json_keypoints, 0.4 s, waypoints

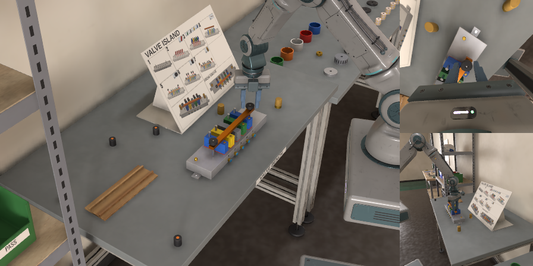R 487 -223 100, 0 0 -100, -96 -27 0, 35. Base. Camera 297 1271 1148, 18 -77 -62, -97 -23 0
{"arm": {"points": [486.8, -223.5, 220.4, 513.5, -216.1, 100.5, 460.8, -230.7, 100.3]}, "base": [0.0, 0.0, 0.000]}

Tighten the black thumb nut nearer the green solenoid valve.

{"arm": {"points": [486.4, -223.9, 221.1, 495.6, -197.8, 101.2, 477.5, -249.4, 101.0]}, "base": [0.1, 0.0, 0.001]}
